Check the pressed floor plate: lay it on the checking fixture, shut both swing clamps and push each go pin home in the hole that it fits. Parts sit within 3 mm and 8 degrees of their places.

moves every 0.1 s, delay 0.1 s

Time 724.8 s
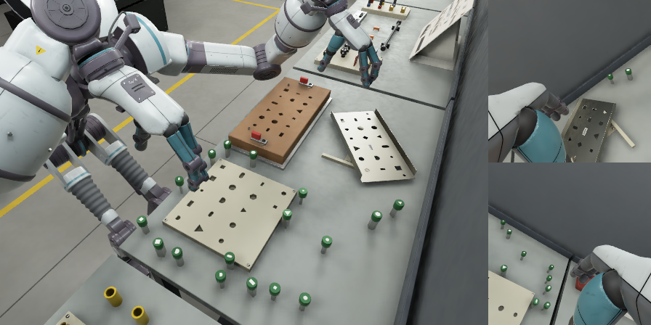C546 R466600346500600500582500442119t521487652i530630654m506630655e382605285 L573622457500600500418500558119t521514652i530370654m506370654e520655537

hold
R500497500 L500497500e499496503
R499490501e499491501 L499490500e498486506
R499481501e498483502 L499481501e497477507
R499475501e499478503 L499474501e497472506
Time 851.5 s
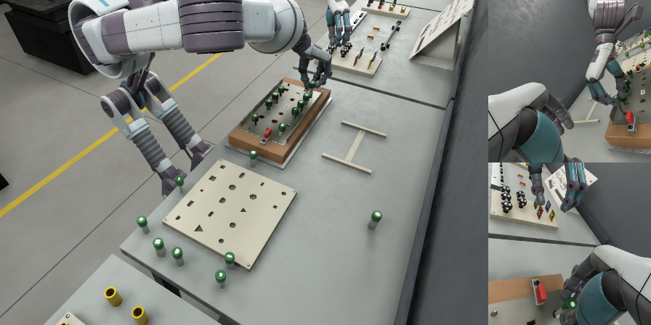C546 R560655500501600499595500530013t521540652i534572654m508576654e485559397 L588637547507591460485541590050t521477654i530407654m506407654e501617666

R501504499
R501504499
hold
hold
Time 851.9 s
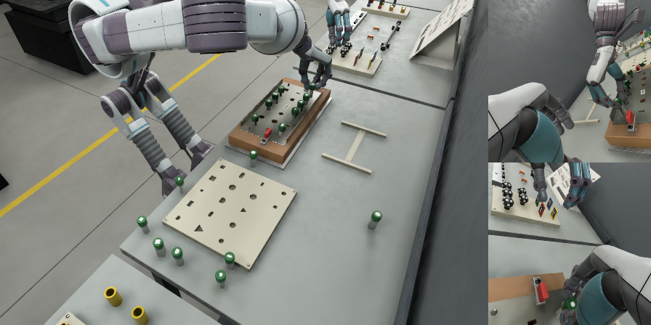C546 R561657500500600498595500530013t521540652i534572654m508576654e486560397 L588637547507591460485541590050t521477654i530407654m506407654e501617666

hold
R499504501
R499508502e503503502
R499510502e503504501
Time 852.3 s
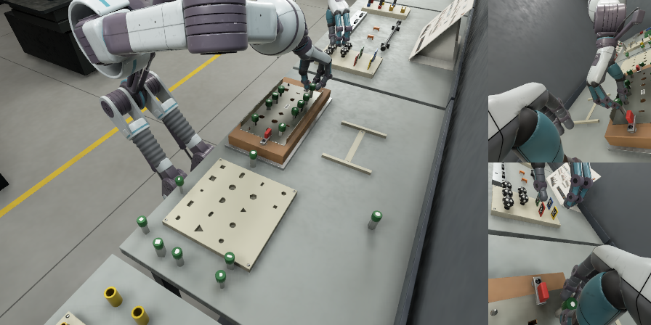C546 R561658501500600498595500530013t521540652i534572654m508576654e486561397 L588637547507591459485541590050t521477654i530407654m506407654e501617666

R500509501m500491496e503505501
R500507500
R500504499t500510497i499496499m500494497
Rt500504499i500499499m500498499
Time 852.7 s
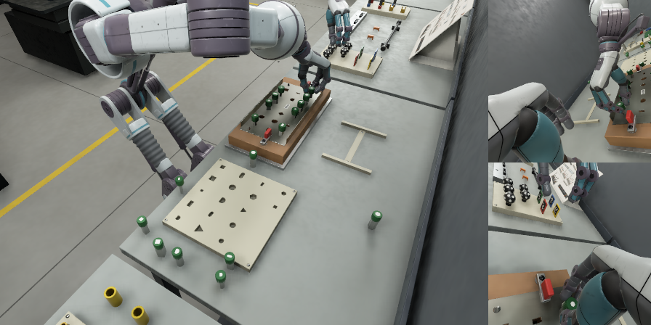C546 R561661501500600498595500530013t521540652i534572654m508575654e488563398 L588637547507591460485541590050t521477654i530407654m506407654e501617666

R500502500t500499500i500501500m500501500
hold
Rt500499500i500501500m500501500
Rt500499500i500502500m500501500
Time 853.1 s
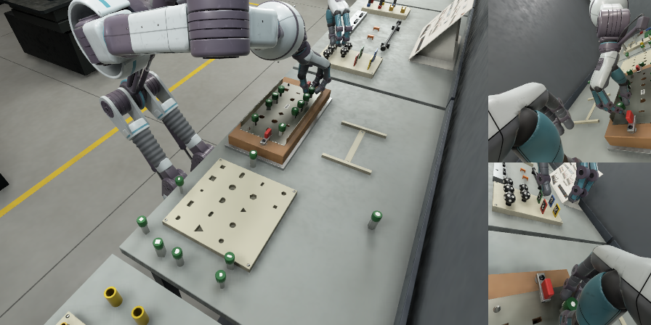C546 R561662501500600498595500530016t521538652i534573654m508577654e488563397 L588637547507591459485541590050t521477654i530407654m506407654e501617666

Rt500497500i500504500m500503500
Rt500492500i500510500m500508500
Rt501492500i500510500m500509500
Rt501495501i500507501m500505501
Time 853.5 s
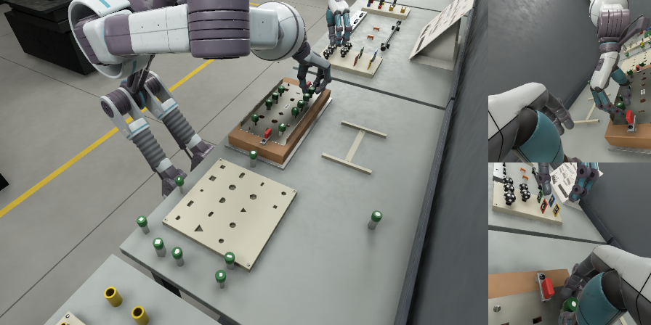C546 R561662501500600498595500530024t521535653i534578654m508581654e488563397 L588637547507591459485541590050t521477654i530407654m506407654e501617666

Ri500503501
Rm501500500
R500500500
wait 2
R500493498
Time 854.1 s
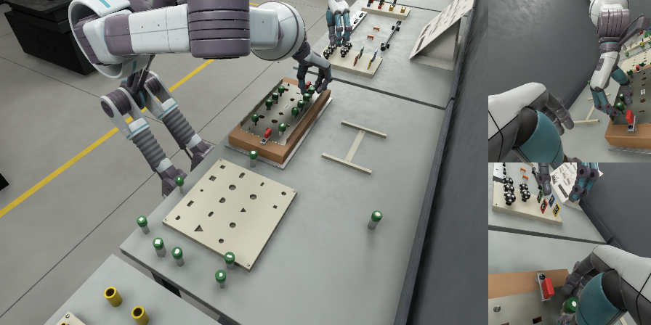C546 R561662501500600498595500530035t521530653i534585655m509586654e488563397 L588637547507591459485541590050t521477654i530407654m506407654e501617666

R501486493500501500500
R503480480500502500500
R505480465500503500500e476485480
R508483450501505500500e471489475
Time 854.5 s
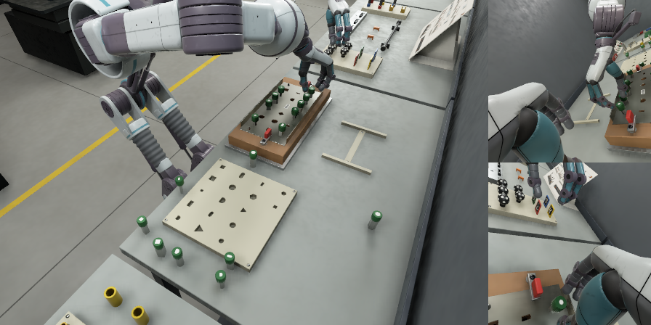C546 R562655495500600498596500528035t521530653i534585655m509586654e484560395 L588637547507591459485541590050t521477654i530407654m506407654e501617666

R510488441500506501500e469494472
R511495439500507501500e470500472
R510499440500507500500e472504474
R510500440500507500500e472505475
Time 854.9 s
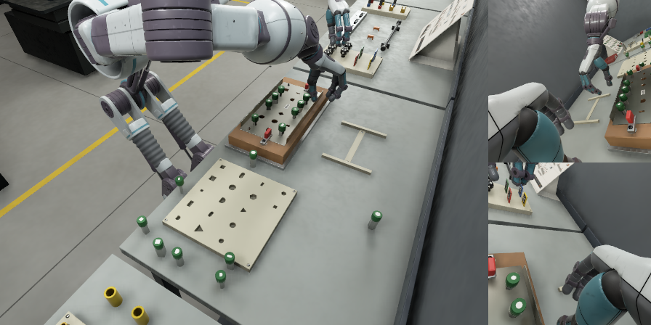C546 R566651470500600499598500519035t521530653i534585655m509586654e471557383 L588637547507591459485541590050t521477654i530407654m506407654e501618666

R510499439500507500500e473504478
R510500437500506500500e474505480
R510500435500506500500e474505481
R511500435500507500500e477507483
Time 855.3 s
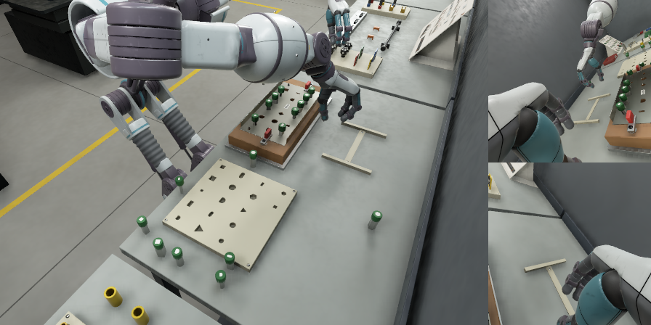C546 R570651443500600499600500510035t521530653i534585655m509586654e459560373 L588637547507591459485541590050t521477654i530407654m506407654e501618666

R511500436500507500500e480507486
R510501439500507500500e483508488
R510501441499507500500e485509489
R509502441499507500500e487510490
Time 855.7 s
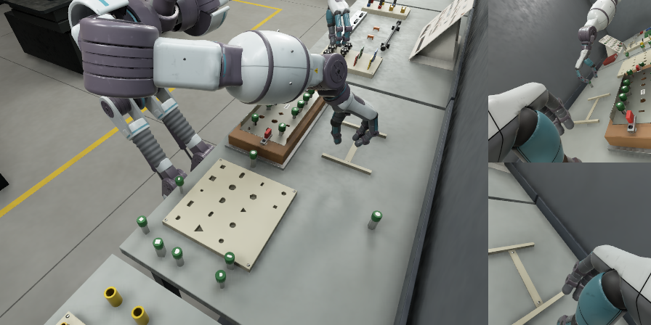C546 R574651415499600500600501499035t521530653i534585655m509586654e450563366 L588637547507591459485541590050t521477654i530407654m506407654e501618666

R509504440500506500500e488510491
R509506440500506499500e492510493
R508507441500506499500e493512493
R508508442499506500500e495514494
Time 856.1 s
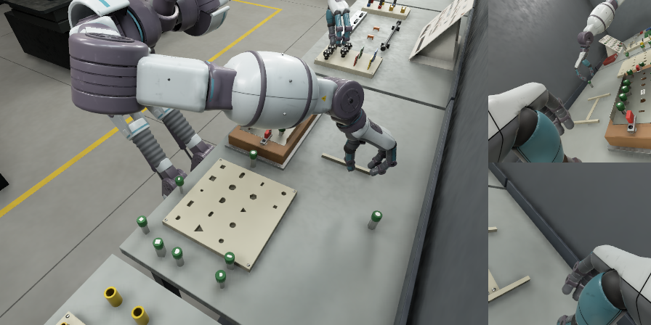C546 R578653389499600500600501490035t521530653i534585655m509586654e445568363 L588637547507591459485541590050t521477654i530407654m506407654e501618666

R508508445499506500500e499513496
R506511455500505500500e500512497
R505512466500504499500
R503514480
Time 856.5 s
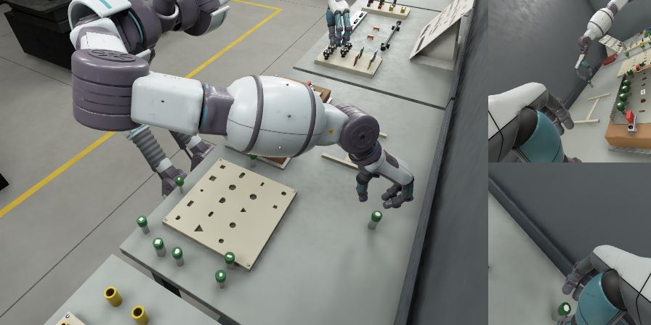C546 R581657367499600501598501482035t521530653i534585655m509586654e444574361 L588637547507591460485541590050t521477654i530407654m506407654e501617666

R503512491499501499500
R502507497
hold
hold
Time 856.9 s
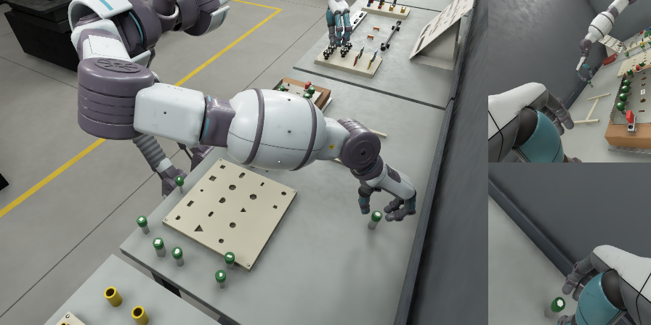C546 R582662363500600501598500481035t521530653i534585655m509586654e445578360 L588637547507591460485541590050t521477654i530407654m506407654e501617666

hold
R502503503
R505507505t500503500i500498500m500499500
R505511505t500506500i500494500m500496500
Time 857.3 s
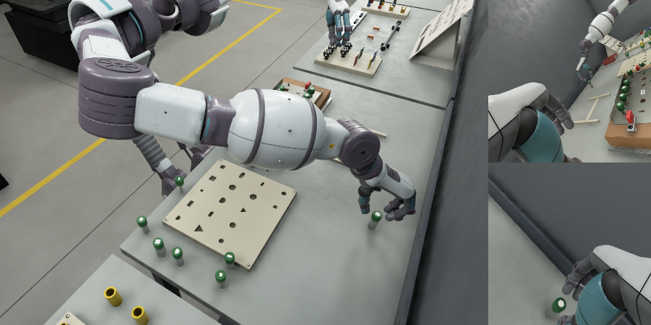C546 R582663364500600500598500481035t521530654i534585655m509586654e446578360 L588637547507591459485541590050t521477654i530407654m506407654e501617666

R503512503t500506500
R500511501t500505500i500494500m500496501
R500509501t500505500i500494500m500495500e504502501
R500507501t500505500i500494500m500495500e504498502
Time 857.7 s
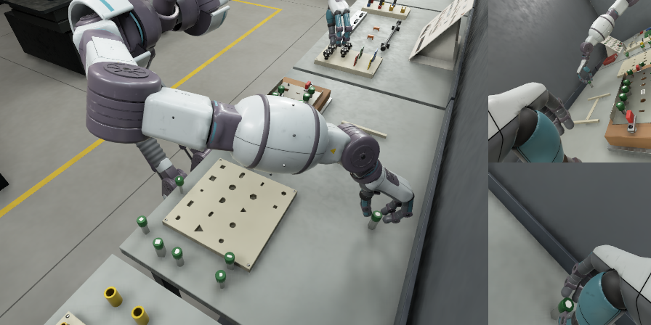C546 R583667365500600500598500481023t522537654i534579655m509581655e448580361 L588637547507591460485541590050t521477654i530407654m506407654e501617666

R501504500t500505500i500494500m500494500e501499501
Rt500500499i499499500m500495500e502502500
R500501500t500505498i499497499m499499499
R500502500t501512497i499494498m499497498
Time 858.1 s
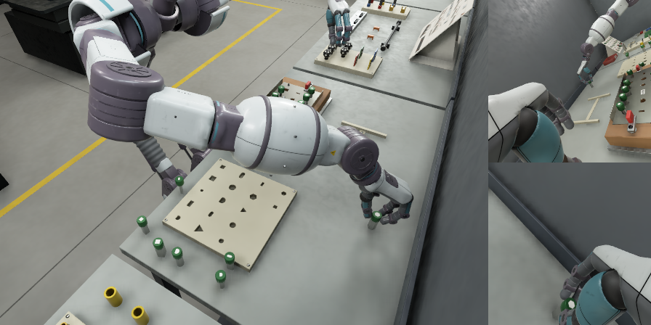C546 R584669365500600500598500481017t522538654i534574655m509576655e449580361 L588637547507591459485541590050t521477654i530407654m506407654e501617666

Rt501515496m499497497
Rt501513497i499494498m500495498
Ri498493498m500494498
R500500500t501512497
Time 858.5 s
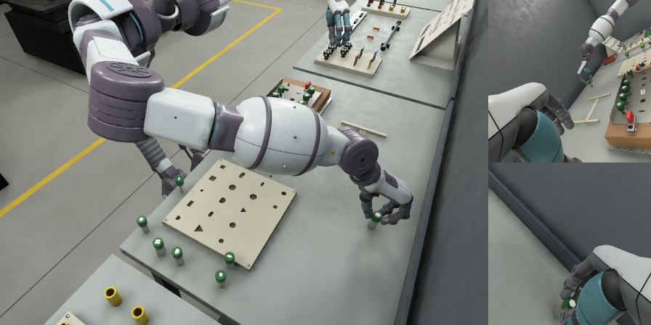C546 R584669365500600500598500481014t521541653i534574655m509577654e449580361 L588637547507591459485541590050t521477654i530407654m506407654e501617666

R500496500i498492498
R500490500t501513496i499492497
R498479501500501500500t501514496m500493497
R495471505
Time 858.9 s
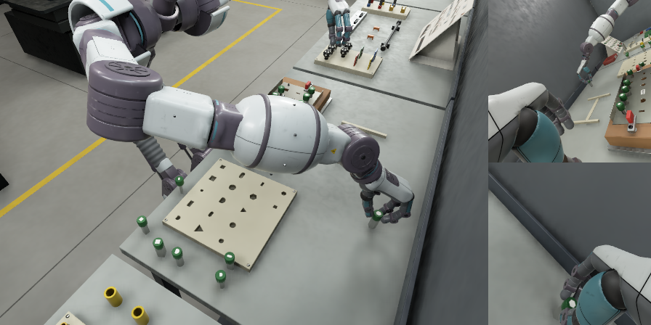C546 R584666365500600500598500481014t521541653i534573655m509577654e448579361 L589637547507591460485541590050t521477654i530407654m506407654e501617666

R490463516500504500500t502515495i498492497e489475501
R483461527500507500500t502517495i498491497m499492497e487466503
R476463537500509500500e483465503
R470471543500510500500e484468504
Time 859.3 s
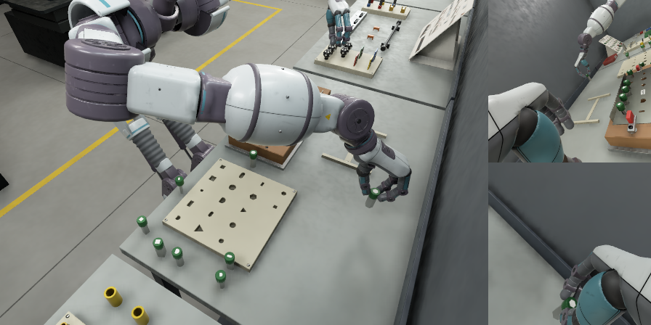C546 R578651374501600500596499473013t521541653i534573655m509577654e443569361 L588637547507591459485541590050t521477654i530407654m506407654e501617666

R468478546500511501500e484477502
R468483549500512501500e489492499
R469489550500513501500e496491502
R469494551500513501500e503485507
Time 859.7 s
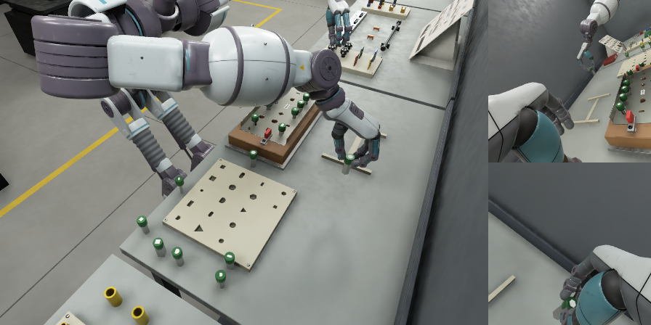C546 R564642394501600500590499457013t521542653i534573655m508577654e436560362 L588637547507591459485541590050t521477654i530407654m506407654e501618666

R468496554500513501500e508483510
R466499555500513501500e513482513
R464499554500513501500
R463498553500513501500e521497511
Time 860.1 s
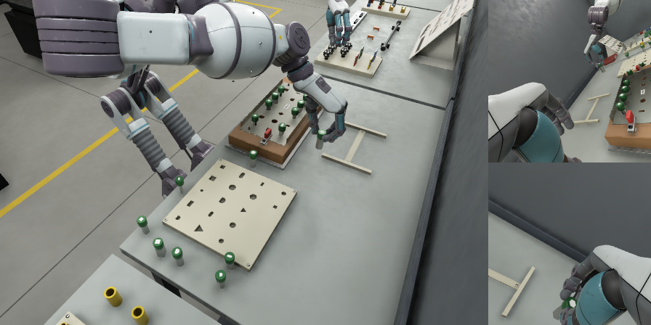C546 R550640417502600500580498440013t521542653i534573655m508577654e438554365 L588637547507591459485541590050t521477654i530407654m506407654e501618666

R464501552500513501500e528502513
R467504551500513501500e534495520
R469505551499513502500e538487526
R469507550499513502500e541488530
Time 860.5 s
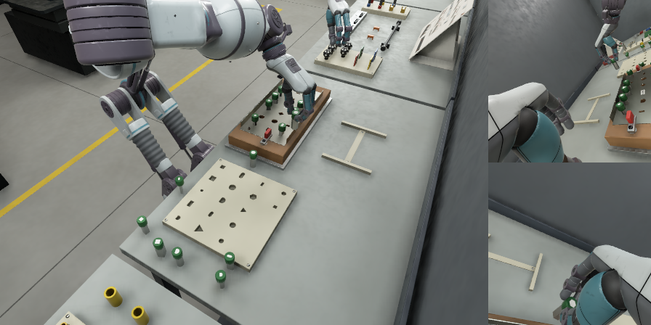C546 R535641439503600499566497425013t521542653i534573655m508577654e448551371 L588637546507591460485541590050t521477654i530407654m506407654e501617666

R468509548500513502500e541491532
R468510545500512501500e541494534
R471513540500511501500e540499534
R476514536500509502500e537502532
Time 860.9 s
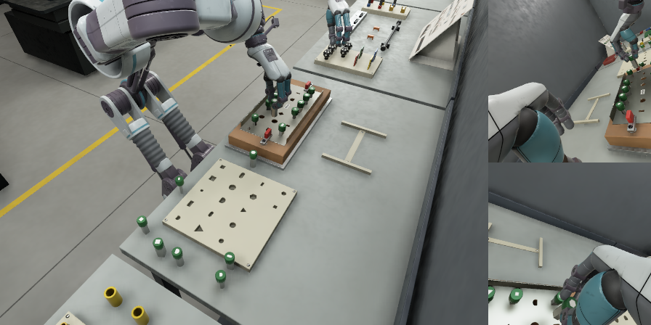C546 R521644459503600498551497414013t521542653i534573655m508577654e465547384 L588637547507591460485541590050t521477654i530407654m506407654e501617666

R483515527500507502500e530504526
R489514518500504501500
R493513511500502501500
R496510506500501501500
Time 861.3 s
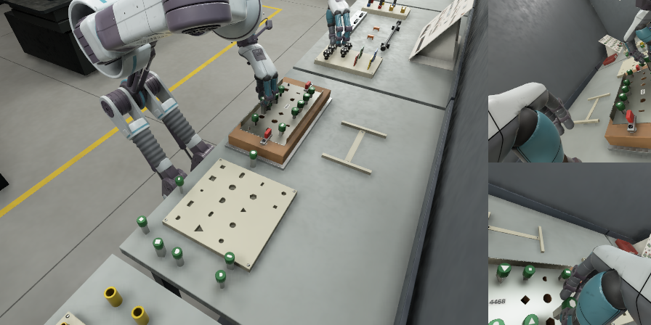C546 R515651469502600498544497410013t521542653i534573655m508577654e478549395 L589637547507591460485541590050t521477654i530407654m506407654e501617666

R499508502500501501500
R500506501
hold
hold
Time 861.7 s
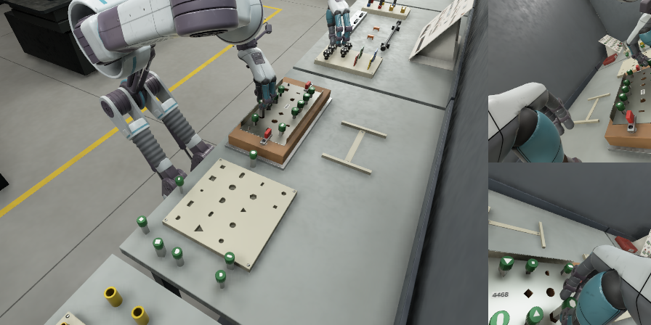C546 R514654470501600498543497410013t521542653i534573655m508577654e481551397 L588637547507591460485541590050t521477654i530407654m506407654e501617666

hold
R499500500
hold
R501502501500498501500
R502504502499496502500
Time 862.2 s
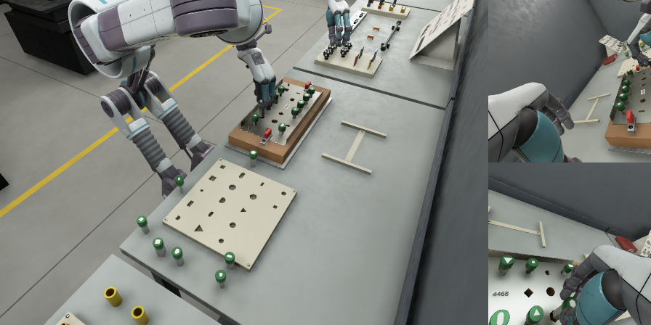C546 R514654470501600498543497410013t521542653i534573655m508577654e481551397 L588637547507591459485541590050t521477654i530407654m506407654e501617666

R501505501499497502500
R500504501
R499503500
R499503500
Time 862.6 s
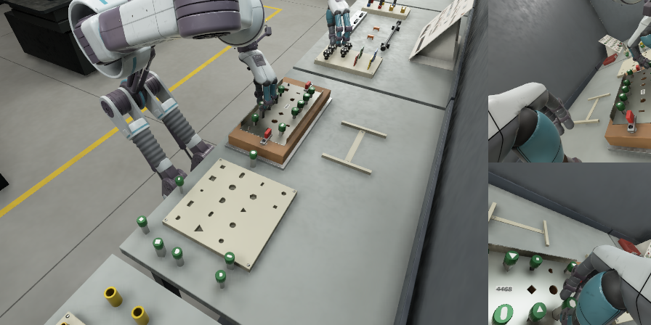C546 R514656471499600497546498411013t521542653i534573655m508577654e483552397 L588637547507591459485541590050t521477654i530407654m506407654e501617666

R500502500m500491496
hold
hold
R500504501
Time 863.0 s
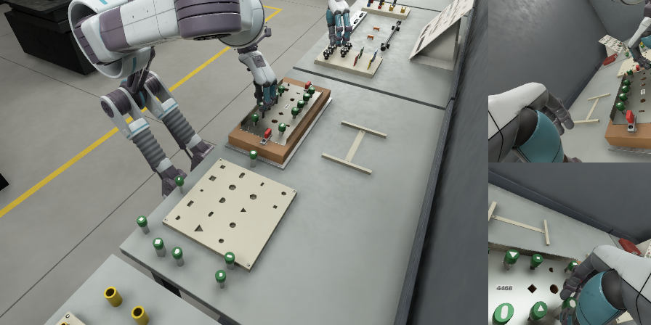C546 R514657471499600497546498411013t521542653i534573655m508577654e483553397 L588637547507591459485541590050t521477654i530407654m506407654e501617666

R501508501
R501510500
R501509500
R500506500
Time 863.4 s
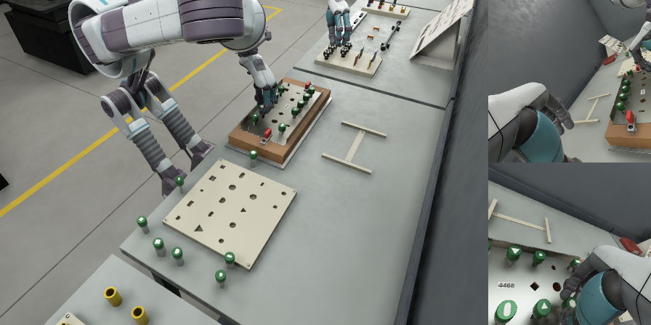C546 R515660471499600497546498411013t521542653i534573655m508577654e485555398 L588637547507591460485541590050t521477654i530407654m506407654e501617666

R500503500t501512497i498493498m500493498
Rt500504499i499498499m500498499
Rt500499500i500501500m500501500
hold
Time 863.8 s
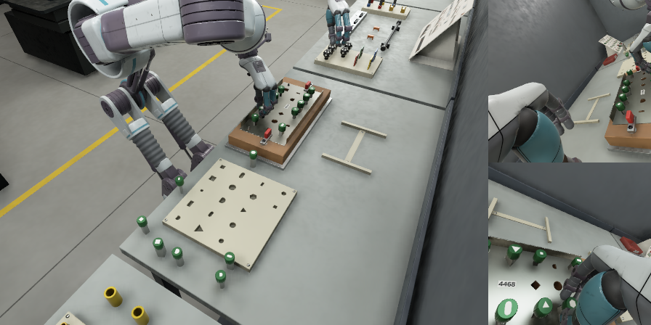C546 R515661471499600497546498411014t521541653i534574655m508577654e485556398 L588637547507591459485541590050t521477654i530407654m506407654e501617666

Rt500499500i500501500m500501500
Ri500501500m500501500
Rt500497500i500503500m500503500
Rt500493500i500509500m500507500
Rt501490500i500511500m501510500
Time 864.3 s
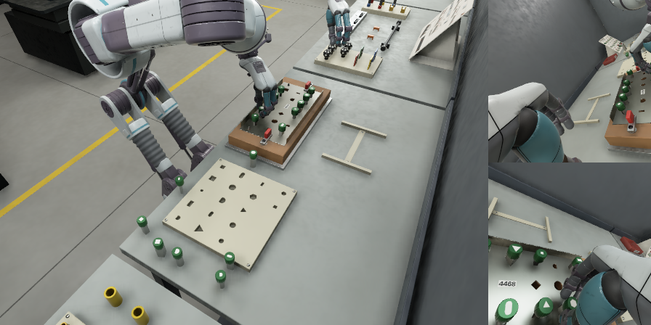C546 R515661471499600497546498411018t521539653i534576655m508580654e485556398 L588637547507591459485541590050t521477654i530407654m506407654e501617666

Rt501493500i500508500m501506500
Rm501502500
Rm500498500
Ri499500500
Rt499498500
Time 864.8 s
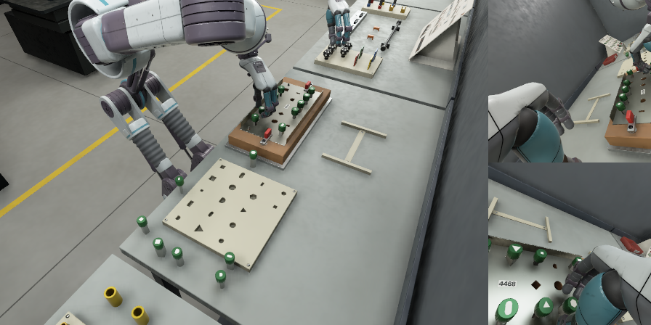C546 R515661471499600497546498411035t522531653i534586655m509587654e485556398 L588637547507591459485541590050t521477654i530407654m506407654e501617666

hold
hold
R499492499e495491500
R498485496500501500500
R492482484500505500500
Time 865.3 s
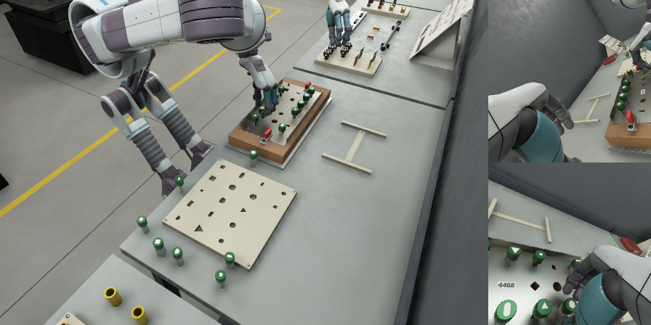C546 R515659470499600497546498411036t521530653i533586655m509586654e485555398 L589637547507591459485541590050t521477654i530407654m506407654e501617666

R485484468500509500500t500501500
R479490454501513500500e461493465
R476495445501516500500e454496461
R474498441500518500500e450502459
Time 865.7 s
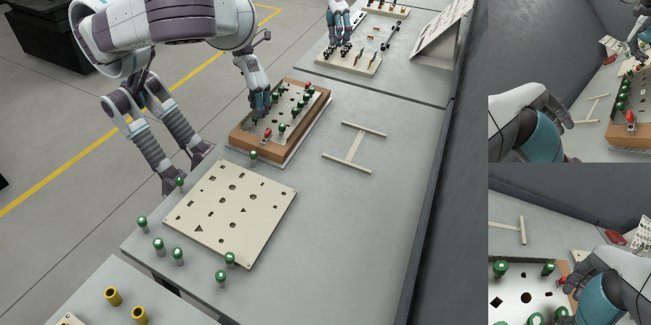C546 R507654455499600498532498405035t521530653i533586655m509586654e472551388 L588637547507591459485541590050t521477654i530407654m506407654e501618666

R474500439499518500500e447505461
R476501439499517500500e443507462
R477502438500517500500e440508467
R476500439500518501500
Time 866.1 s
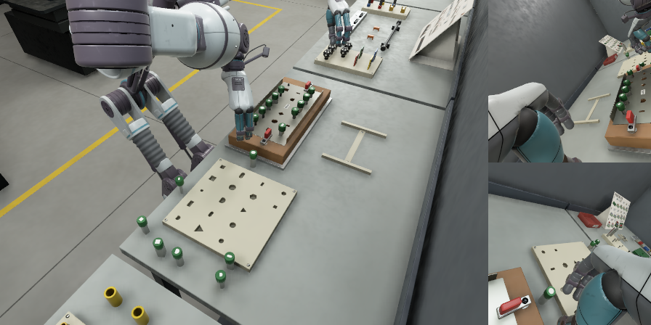C546 R497654429499600499506499400035t521531653i533586655m509586654e448553370 L588637547507591459485541590050t521477654i530407654m506407654e501618666

R476497441499518501500
R475498443499518500500e440510480
R474500444499517500500e441512484
R475501442499517500500e442515487
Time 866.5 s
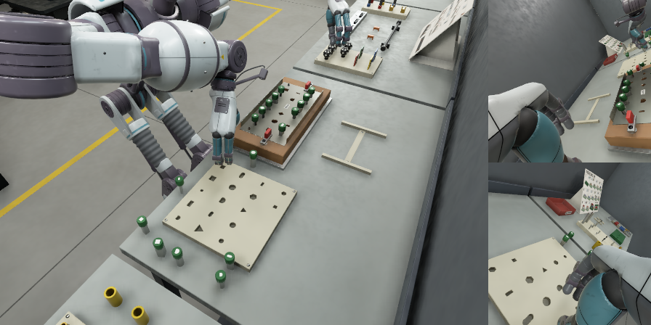C546 R486653404499600501479500402035t521531653i533586655m509586654e420558358 L588637547507591459485541590050t521477654i530407654m506407654e501618666

R476502439499517500500e443517490
R476502441499517500500e446530490
R476502444498517500500e452534492
R477504444498517500500e457527496
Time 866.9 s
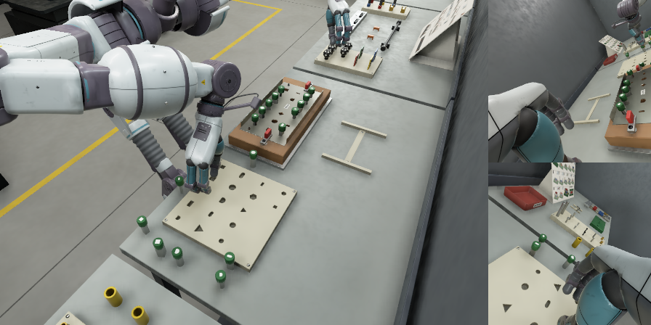C546 R475654379499600501455501411035t521531653i533586655m509586654e394567353 L588637547507591459485541590050t521477654i530407654m506407654e501617666

R477506444499516500500e461520500
R478507447499516500500
R479508450499515500500e474522501
R482510456498513500500e480520501
